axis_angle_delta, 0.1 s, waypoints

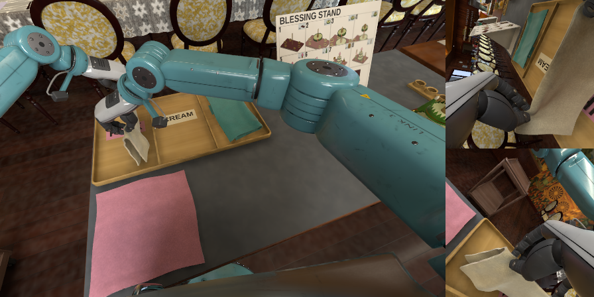R 513 196 135, 27 10 -96, -6 99 9, 0, tips 17 43 122, 22 59 125, 4 56 126. L 686 230 135, 45 11 -89, -23 97 0, 0, tips 15 -41 124, 24 -54 126, 4 -56 123. Base. Head -8 55. Camera 157 -10 508, 57 -8 -82, -14 -99 0

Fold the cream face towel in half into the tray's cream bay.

right position: 0.9 -3.8 -2.0; rotation: -0.76 0.38 0.52 0.9; thumb: 0.1 1.8 -0.8; index: -0.2 -1.6 -0.6; middle: 0.1 -1.1 -0.6
left position: 0.9 -3.7 -1.8; rotation: -0.08 0.97 0.22 1.8; thumb: 0.3 -2.3 -1.1; index: -0.5 1.9 -0.9; middle: 0.0 0.4 -0.2
base: 0.0 0.0 0.0
head: 0.5 0.0
